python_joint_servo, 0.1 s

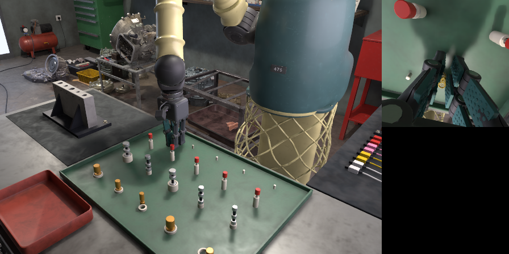R joints 140 10 15 115 -30 -34 42, 650 -154 24, -6 1 -100, -17 -99 0, 12. Torso joints 583. Camera 1323 344 522, -74 -48 -48, -55 84 0
arm.servo_j([2.443, 0.176, 0.267, 2.012, -0.529, -0.600, 0.733])
arm.gripper.move(0.012)
torso.move(0.583)

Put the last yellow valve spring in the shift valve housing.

arm.servo_j([2.455, 0.170, 0.265, 2.021, -0.531, -0.589, 0.738])
arm.gripper.move(0.030)
